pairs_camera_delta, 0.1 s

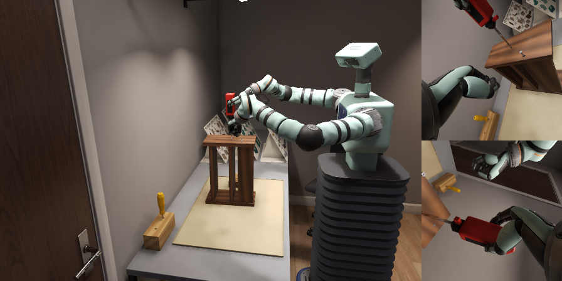R 104 -179 1494, -76 40 51, -48 18 -86, 34, tips -1 16 102, 17 61 105, 4 65 105. L 106 -6 1358, 0 94 34, 62 27 -74, 0, tips 29 -54 86, 17 -35 53, 5 -33 53. Base. Camera 821, -4 -95 -31

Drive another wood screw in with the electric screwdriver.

R: position x=-2 y=+10 z=+7 rotation rx=+1.0 ry=+0.8 rz=-1.0 grip=-15 thumb thumb_x=+20 thumb_y=+52 thumb_z=-31 index index_x=-1 index_y=-40 index_z=-20 middle middle_x=+0 middle_y=-23 middle_z=-8 | L: position x=-1 y=+0 z=+1 rotation rx=-0.1 ry=+0.0 rz=-0.1 thumb thumb_x=+0 thumb_y=+0 thumb_z=+0 index index_x=+1 index_y=+0 index_z=+1 middle middle_x=+0 middle_y=+0 middle_z=+0 | base forward=+0 left=+0 turn_left=+0.0
